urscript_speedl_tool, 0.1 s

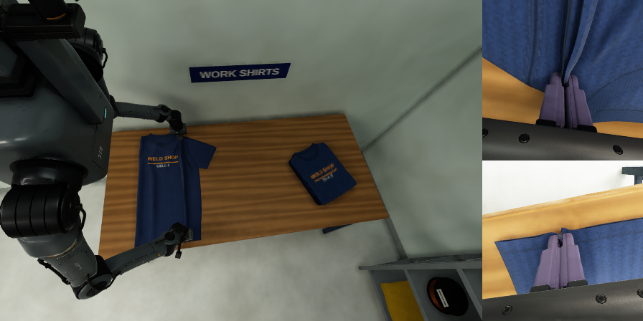R -190 1256 157, 1 100 0, -99 1 -14, 4. L -284 1257 767, 0 100 0, -99 0 -15, 6. Base. Camera 1271, 7 89 44, 100 -8 0

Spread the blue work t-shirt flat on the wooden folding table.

speedl(in_tool([0.000, 0.000, 0.000, 0.00, 0.00, 0.00]), a=5) # right
rq_move(255) # right
speedl(in_tool([0.000, 0.000, 0.000, 0.00, 0.00, 0.00]), a=5) # left
rq_move(242) # left
set_base([0.000, 0.000, 0.00])
